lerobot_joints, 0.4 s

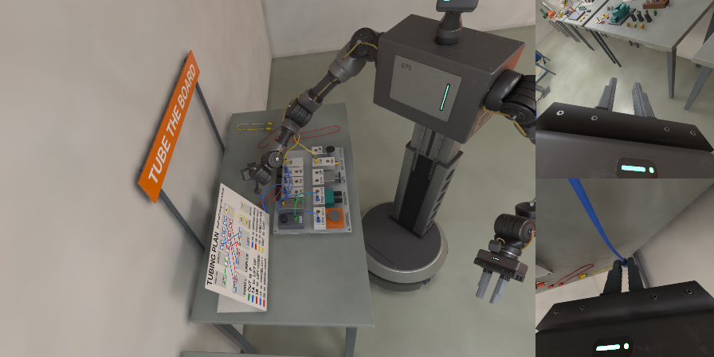R joints 36 31 -50 58 7 -97 -56, 551 -550 938, -10 -81 -58, 95 -25 18, 12. L joints -25 34 10 130 0 -50 0, 449 466 1087, 86 24 -45, -8 -81 -59, 28. Torso joints 941. Base. Camera 978 402 2083, -31 -56 -77, -74 65 -18
{"right_j1.pos": 36.5, "right_j2.pos": 31.3, "right_j3.pos": -50.0, "right_j4.pos": 57.6, "right_j5.pos": 7.5, "right_j6.pos": -97.4, "right_j7.pos": -55.7, "right_grip.pos": 11, "left_j1.pos": -24.8, "left_j2.pos": 34.4, "left_j3.pos": 10.2, "left_j4.pos": 129.7, "left_j5.pos": -0.4, "left_j6.pos": -49.6, "left_j7.pos": -0.5, "left_grip.pos": 26, "t1.pos": 941.2, "forward.pos": 0.0, "left.pos": 0.0, "turn_left.pos": 0.0}

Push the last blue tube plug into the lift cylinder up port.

{"right_j1.pos": 33.6, "right_j2.pos": 44.9, "right_j3.pos": -61.8, "right_j4.pos": 92.0, "right_j5.pos": 16.6, "right_j6.pos": -102.2, "right_j7.pos": -38.8, "right_grip.pos": 0, "left_j1.pos": -24.8, "left_j2.pos": 34.4, "left_j3.pos": 10.2, "left_j4.pos": 129.7, "left_j5.pos": -0.4, "left_j6.pos": -49.6, "left_j7.pos": -0.5, "left_grip.pos": 26, "t1.pos": 941.2, "forward.pos": -0.1, "left.pos": 0.0, "turn_left.pos": 0.0}
